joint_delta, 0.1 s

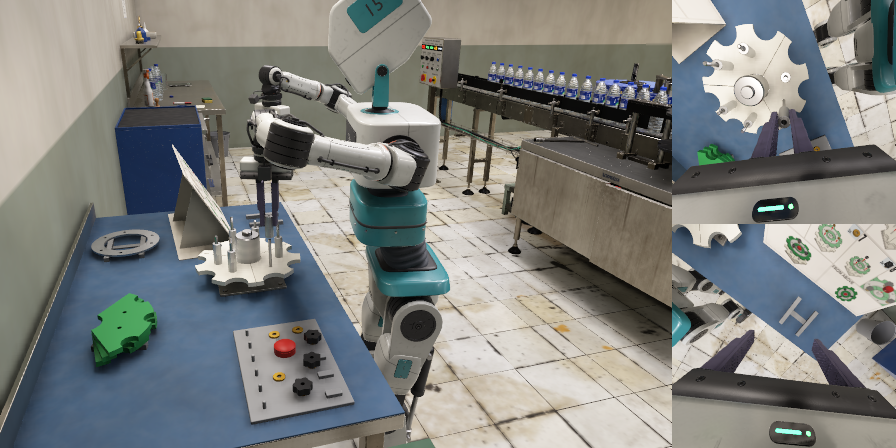R joints 118 78 -94 114 -75 109 -3, 360 -380 259, 0 0 -100, 66 -75 0, 108. L joints 109 30 -96 115 106 -87 -14, 368 83 196, 0 0 -100, -99 14 0, 20. Torso joints 404. Base. Camera 324 1375 699, -9 -92 -37, -100 10 1

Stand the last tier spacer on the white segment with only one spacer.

L498500499500498502500480 B500500500
